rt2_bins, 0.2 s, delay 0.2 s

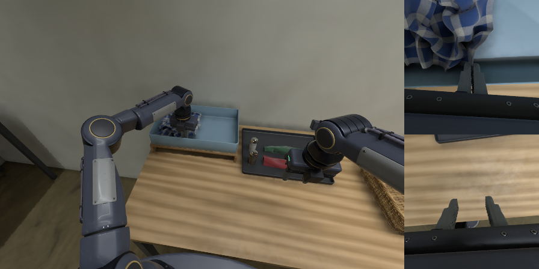R 372 -221 262, 18 0 -98, -3 -100 0, 46. L 624 172 119, 0 0 -100, -14 -99 0, 2. Base. Head 8 45. Camera 54 11 726, 70 10 -71, 14 -99 0

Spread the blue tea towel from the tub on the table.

0 128 128 128 128 128 128 149 128 128 145 128 128 128 255 128 128 128 128 128
